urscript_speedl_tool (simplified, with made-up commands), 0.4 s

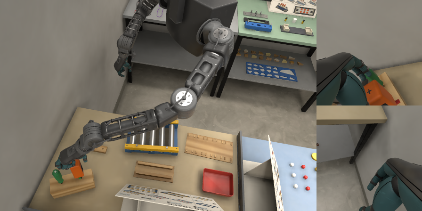R -137 1127 1172, 37 90 21, -79 43 -45, 23, tips 15 20 124, 15 73 126, 6 43 74, -10 40 66. L -295 986 476, 0 100 1, 95 0 30, 75, tips 15 -1 125, 24 -92 126, 6 -91 125, -10 -40 66. Base. Camera 1211, 5 78 63, 100 -6 0

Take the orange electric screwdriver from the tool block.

right: speedl(in_tool([0.000, 0.000, 0.000, 0.00, 0.00, 0.00]), a=5)
right: rq_move(193)
right: set_thumb([0.000, 0.000, 0.000])
right: set_index([0.000, 0.000, 0.000])
right: set_middle([0.000, 0.000, 0.000])
right: set_ring([0.000, 0.000, 0.000])
left: speedl(in_tool([-0.001, 0.001, 0.061, 0.00, 0.00, 0.00]), a=5)
left: rq_move(90)
left: set_thumb([0.000, -0.005, 0.000])
left: set_index([0.000, 0.005, 0.000])
left: set_middle([0.000, 0.005, 0.000])
left: set_ring([0.000, 0.000, 0.000])
set_base([0.000, 0.000, 0.000])
